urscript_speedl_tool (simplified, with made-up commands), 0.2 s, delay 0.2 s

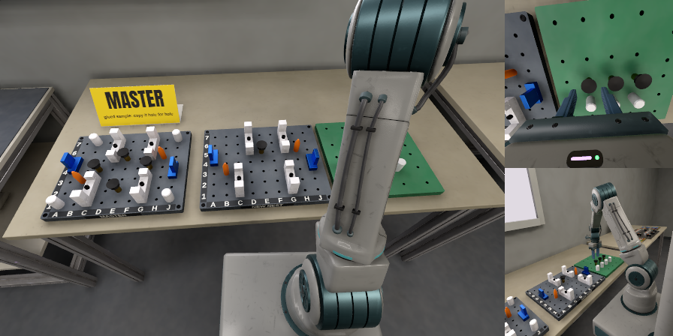R 345 546 496, 0 100 0, 100 0 7, 46. Base. Head -1 54. Camera 646, 0 81 58, 100 0 0

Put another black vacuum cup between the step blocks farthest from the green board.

speedl(in_tool([0.000, 0.000, 0.080, 0.00, 0.00, 0.00]), a=5)
rq_move(148)
set_base([0.000, 0.000, 0.00])
set_head([0.00, 0.00])
